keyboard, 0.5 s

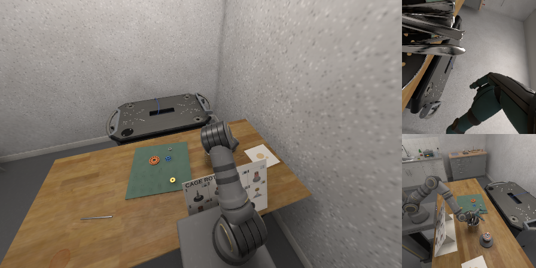R 81 598 652, 13 44 89, -93 -26 27, 58, tips 13 -10 103, 13 86 105, 6 36 62. Base. Camera 817, 0 71 71, 100 0 0

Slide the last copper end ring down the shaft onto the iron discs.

> a100 r22 s21 k5 e12 j16
